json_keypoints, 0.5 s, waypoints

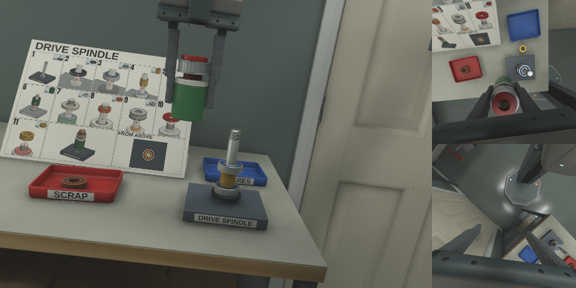R 371 -238 1244, 0 0 -100, 0 100 0, 128. L 563 249 1094, 0 0 -100, -55 -84 0, 57. Base. Camera 79 562 1173, 76 -60 -26, -59 -80 13
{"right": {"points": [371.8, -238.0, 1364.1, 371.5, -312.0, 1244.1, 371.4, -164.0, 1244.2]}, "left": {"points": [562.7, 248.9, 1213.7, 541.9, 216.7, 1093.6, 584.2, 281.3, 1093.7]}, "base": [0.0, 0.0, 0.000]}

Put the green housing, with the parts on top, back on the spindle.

{"right": {"points": [371.8, -239.2, 1363.8, 371.6, -313.0, 1243.7, 371.5, -165.0, 1243.9]}, "left": {"points": [530.2, 164.6, 1195.6, 511.9, 136.6, 1075.5, 548.7, 192.8, 1075.6]}}
